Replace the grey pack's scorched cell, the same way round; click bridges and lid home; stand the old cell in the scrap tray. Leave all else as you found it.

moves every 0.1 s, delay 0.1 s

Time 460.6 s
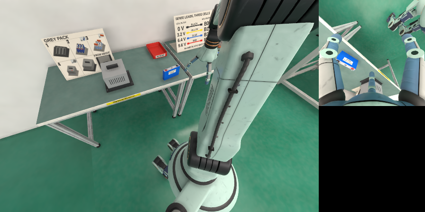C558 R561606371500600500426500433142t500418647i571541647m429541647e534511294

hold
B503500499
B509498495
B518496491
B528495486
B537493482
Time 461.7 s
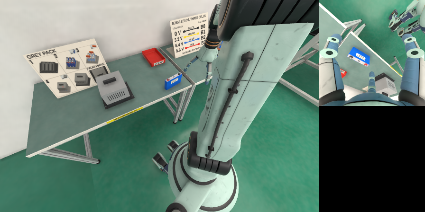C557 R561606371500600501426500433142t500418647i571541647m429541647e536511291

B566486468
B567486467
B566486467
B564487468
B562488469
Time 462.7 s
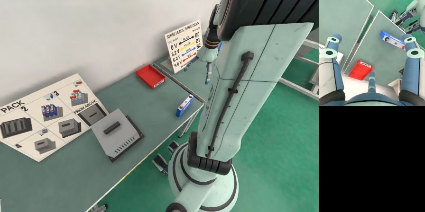C558 R561606371500600500426500433142t500418647i571541647m429541647e535511292

B522496489
B513498494
hold
hold
hold
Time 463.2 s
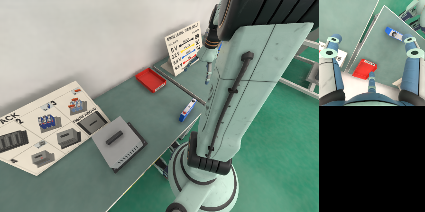C558 R561606371500600500426500433142t500418647i571541647m429541647e534511294

hold
hold
R495499498500502500500t500508500i493496500m507496500
R489498494500504500500t500512500i490494500m510494500
R477498489500508500500t500511500i490495500m510495500
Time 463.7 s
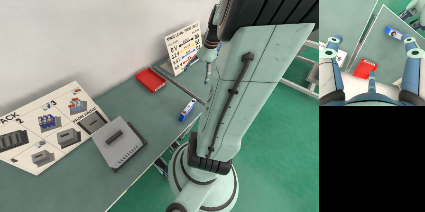C558 R559605370500600501424500434138t500423647i567538647m433538647e533511294

R466501484500512500500t500508499i491495499m509495499
R457503480500515500500t500506500i491495500m509495500
R453504477500517501500t500505500i491494500m509494500
R451505475500518501500t500506500i490494500m510494500
R453506474499517501500t500507500i490494500m510494500
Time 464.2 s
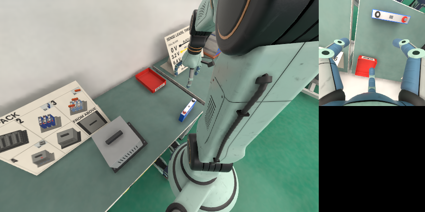C558 R538607360501600501410501456107t500436647i552530647m448530647e529508283

R453505473499517501500t500508500i490495500m510495500
R453505472500518501500t500508500i490494500m510494500
R454505470500518501500t500508500i490494500m510494500
R454504469499517501500t500508500i490494500m510494500
R456504469499517501500t500508500i489494500m511494500
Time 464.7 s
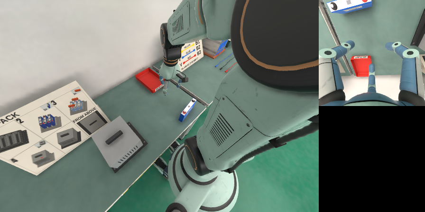C558 R512609346501600501401502488075t500448647i537521647m463521647e530507271

R456504469499518501500t500511500i491495500m509495500
R456504467499518501500t500512500i495497500m505497500
R457504465499517501500t500512500i497498500m503498500
R457503466499517502500t500502499i498499499m502499499
R457503466500518502500t500507498i489494496m511494496
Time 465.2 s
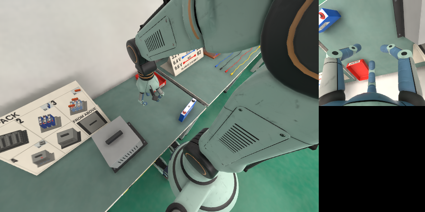C558 R488611328502600501402502521049t500464647i527515647m473515647e534506269

R459503466499518501500t500505500i499500500m501500500
R460503464499517501500t500504501i502501501m498501501
R461502463499517501500t500500501i504502502m496502502
R462501461499517501500t500501500i502501500m498501500
R462501461499516501500m499501500
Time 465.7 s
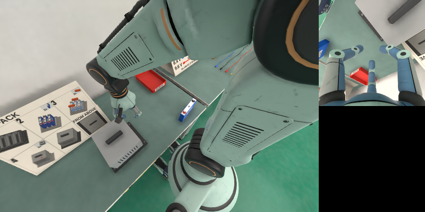C558 R465613309502600501415501552044t500468647i525515647m475515647e532507275

R462503462499516501500
R465505465499515501500i501500500
R471507470499513501500
R481510480499508501500
R491510491499504501500
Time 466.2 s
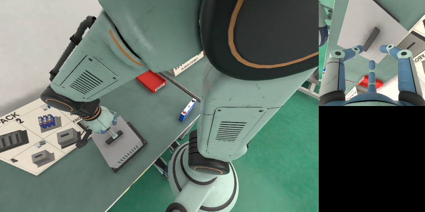C558 R447615291501600501432500573044t500469646i526515646m474515646e522509279

R497507498
hold
hold
hold
Rt500491500i493496501m507495501
Ri493496501
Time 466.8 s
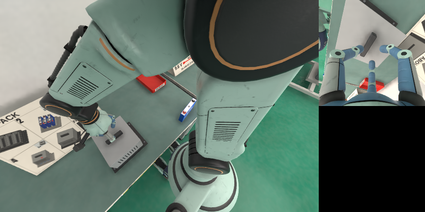C558 R445618290501600500433500575044t500469646i526515646m474515646e518509279

Ri492496501m508495501
Ri491495499m508495499
hold
Rm504498499
hold
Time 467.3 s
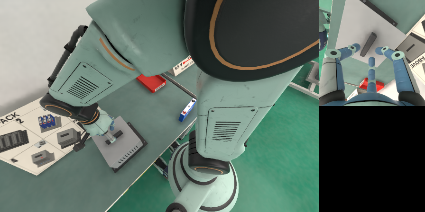C558 R445618290500600500433501575033t500461646i515508647m485508647e518509279

hold
hold
R501505499
R502509499
R502513499
R501515499
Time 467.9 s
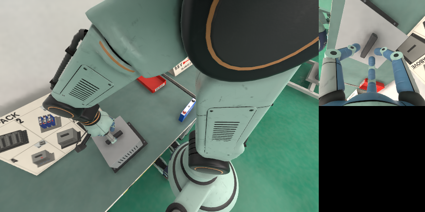C558 R446620290501600500433501575031t500461646i513507646m486508647e518510279

R501515499
R501513500
R501511500
R501509500
hold
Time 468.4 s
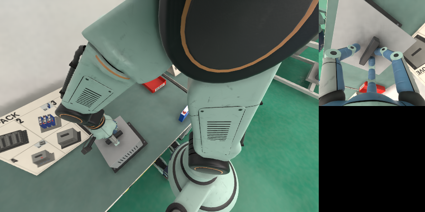C558 R446627289501600500433501575031t500461646i513507646m486508647e514511280

R500501501
R500501500
Ri500500501m500500501
Rt500505500i496498500m504498500
hold
Ri495498500m505498500
Rt500505500i496498500m504498500
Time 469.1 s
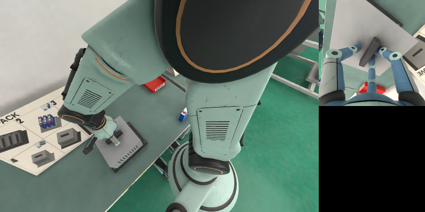C558 R446628289500600500433500575025t500464646i511506647m488506647e513511280

Ri496498500m504498500
Rt500505500i495497500m501500500
Rt500505500i495497499
Rt500505500i495497499
Rt500505500
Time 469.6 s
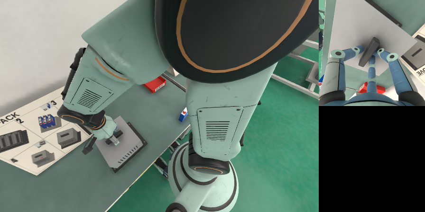C558 R446628289500600500433500575016t500471646i508505648m491505647e514511280

Rt500505500
Rt500505500
Rt500505498i491494495m508495496
Rt500515493i479487484m520488486
Rt500524487i469481472m529483475
Rt500526486i468481470m530482473
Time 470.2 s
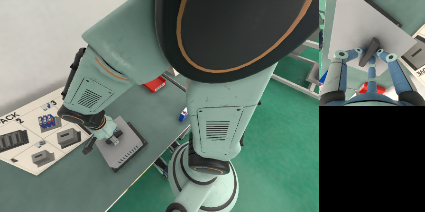C558 R446628289500600500433500575009t500477646i505504647m494504646e514511280

hold
Ri468481470
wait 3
R501498501
R501496501
R501493501
R501489501
R500487500
R500487500
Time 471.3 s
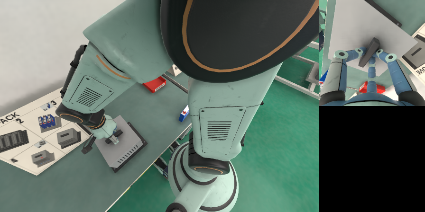C558 R446626290500600500433500575007t500478646i504503646m494503645e515510280

R499488500
R499491500
R500495500
R500498500
hold
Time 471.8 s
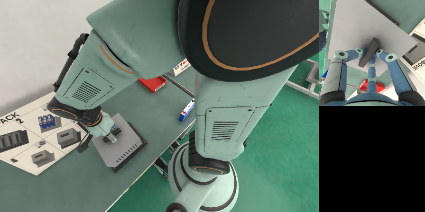C558 R446621290500600500433500575007t500478646i504503646m494503645e518510279

hold
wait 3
R501499499
hold
hold
hold
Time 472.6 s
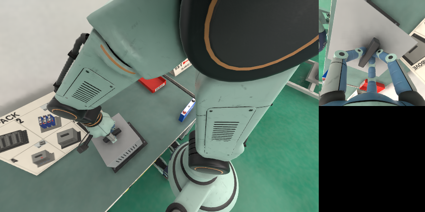C558 R446621289500600500433500575007t500478646i504503646m494503645e518510279

R500493500
R500485500
R500473500
R500464500
R499465499
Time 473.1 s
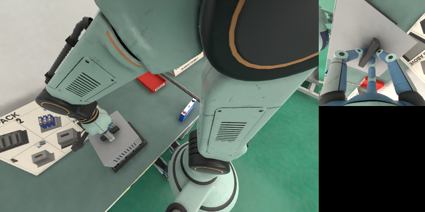C558 R446612289500600500433500575007t500478646i504503646m494503645e521509278

R496469496
R486478487
R475486478
R467494472
R463497467
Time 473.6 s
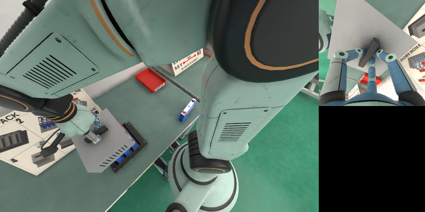C558 R439600283501600500433500575007t500478646i504503646m494503645e522508278

R461499465
R460501464499500501500
R461505464
R464510466
R471522472
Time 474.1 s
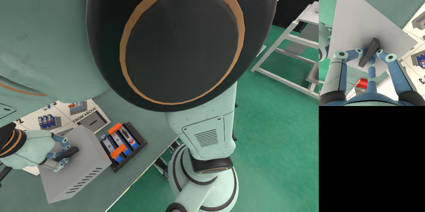C558 R417601264501600500433501575007t500478646i504503646m494503645e502514274

R477534478499499501500
R483544485
R489550490
R493548494
R495541496
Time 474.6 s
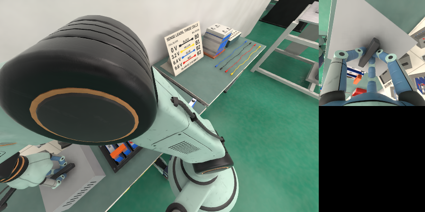C558 R407623255501600499433501574007t500478646i504503646m494503645e485523270

R498530499
R501521501
R501513501
R501508500
R500504500
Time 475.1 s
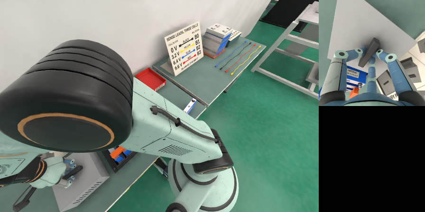C558 R406636254500600499433501574007t500478646i504503646m494503645e479528269

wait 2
R500502500t500489500i500499497m496502500
Rt500487499i508503500m492504502
Rt500488498i508504500
Rt500485499i508504502m494504502
R501501500t500490500i509505502m491507503
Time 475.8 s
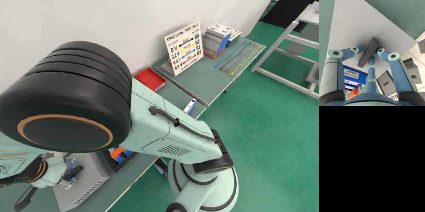C558 R405637254500600499433501574020t500466645i508505645m491505645e478529269

Rt500498502i511506504m488509504
Rt500504502i512507504m486509505
Ri511506504m487509505
Ri508505503m489506504
Ri503502503m493503504
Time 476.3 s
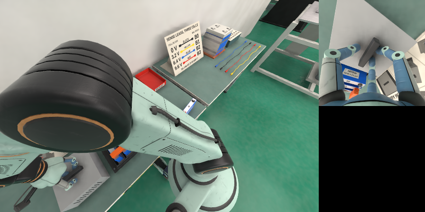C558 R405636254499600499433500574036t500462646i517510647m484510647e478528269

hold
hold
R500499500
R501492500
R501483501i495497497m507496496
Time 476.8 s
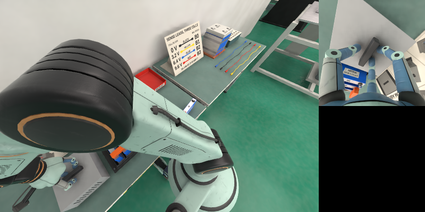C558 R406635254500600499433501574040t500462646i519511650m479512650e479528269

R504476504t500499500m509495495
R513477512m507496496
R522481522
R531485529t500499501m500500501
R537489534
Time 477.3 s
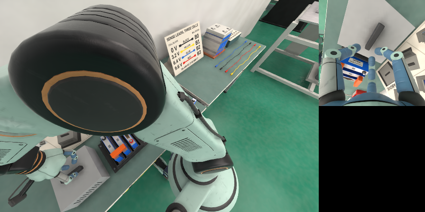C558 R413624261499600499433500574031t500462646i514508647m487508646e488522272

R538492535501501499500t500499500
R537493535
R537493535
R537493535
R534494532
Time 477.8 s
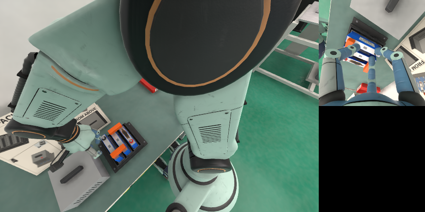C558 R434620279499600499433500575032t500460646i514508647m486508647e507513278

R529496528
R520499521501501499500
R511501513
R504501506
R501500502
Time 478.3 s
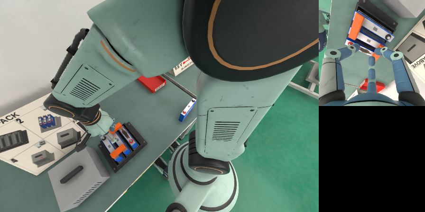C558 R446619290500600500434500575032t500460646i514508647m486508647e518509279

hold
R500500500
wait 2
R499503504
R497506509
R493511517
R491516522
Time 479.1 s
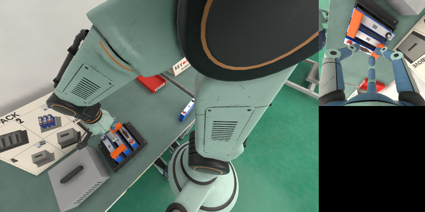C558 R446620292500600500434500575032t500460646i514508647m486508647e517510280

R491519523
R491520522
R494519515
R497517507
R499513502
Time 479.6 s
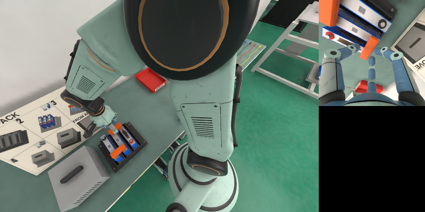C558 R441630303501600499434501575032t500460646i514508647m486508647e507514284

R500510501
hold
R500502500
hold
hold
Rt500504501i495497500m505497500
